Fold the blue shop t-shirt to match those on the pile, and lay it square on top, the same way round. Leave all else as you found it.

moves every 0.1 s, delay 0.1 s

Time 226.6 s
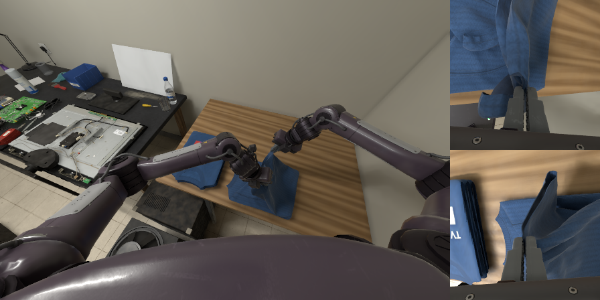C554 R557649356473593523589534468003e617573279 L541648313550587505583454470003e434591293 E495554

R480516506494499493500 L479517506503500506500
R481515505494500494500 L481516506502499506500
R481515505495500494500e469504526 L482516505502499506500
R482515505495500494500 L483516504503500506500
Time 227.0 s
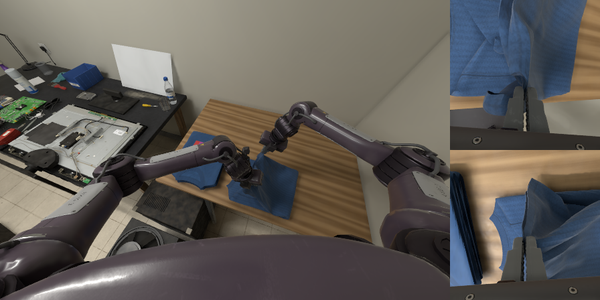C554 R548656359482597514592521466003e604578291 L533656316541591509588464468003e431591292 E495554

R484515504495500494500 L483515504503500505500
R485515503495500495500 L484515505502500505500
R485514504496499495500 L485515504502500505500
R486514504496499495500 L487514503502500504500
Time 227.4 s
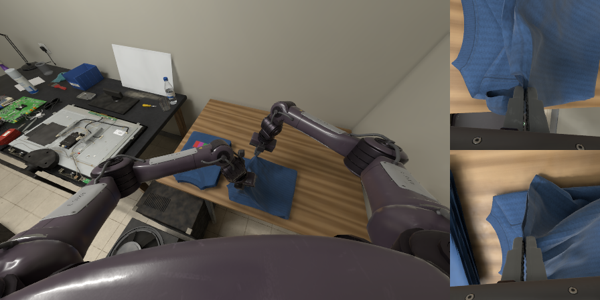C554 R541664361490599506593511465003e591580300 L526664319533593513590472467003e430591291 E495554

R488514503496500495500 L487514503502500504500e499499501
R489512502496500496500 L488513503502500504500e500498502
R489512501496500496500 L489512502502500504500
R490511501497500496500 L491511502502500503500
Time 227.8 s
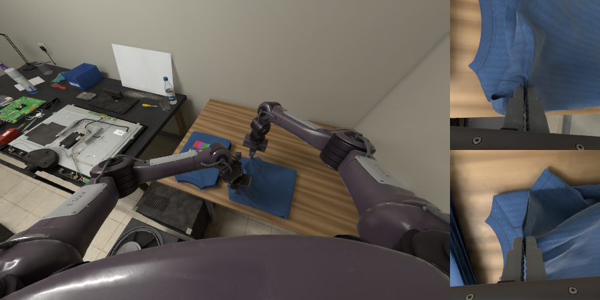C554 R536670363497600499594502465003e578581305 L520670320527595515592479466003e430591291 E495554

R491510502497500496500 L491511502502500503500
R492510502497500497500 L492510501502500503500
R493508500498500497500 L493509500501500503500
R496504498 L496505500
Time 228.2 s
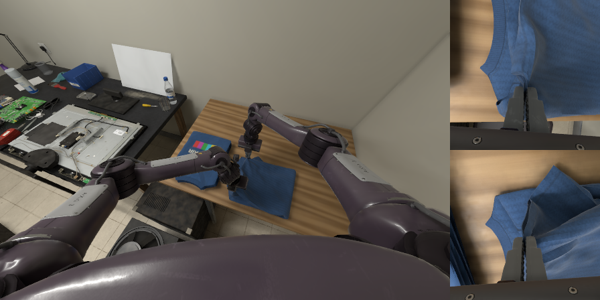C554 R532676365503600493594495466003e563581308 L517675322523596518593485466003e430592291 E495554

hold
hold
hold
hold
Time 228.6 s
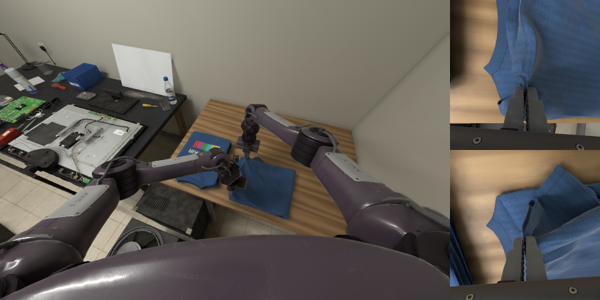C554 R531677365504600493594494466003e560581309 L516677322521596518593486466003e430592291 E495554

hold
R500498497
hold
R500498497
